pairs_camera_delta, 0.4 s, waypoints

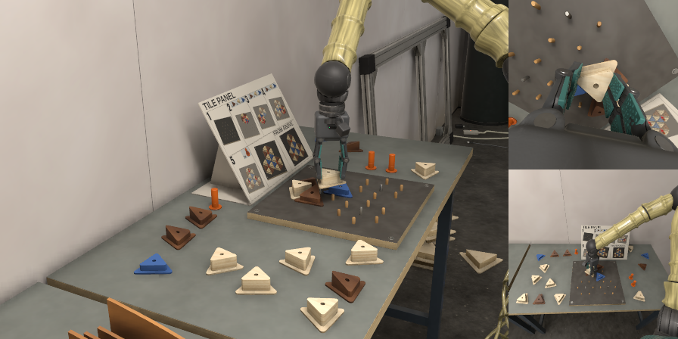R 193 0 1460, 2 94 34, -100 1 3, 46. Base. Camera 625, -3 -94 -35

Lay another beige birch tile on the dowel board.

position x=+16 y=+21 z=+16 rotation rx=+0.2 ry=-3.0 rz=-1.7 grip=-11
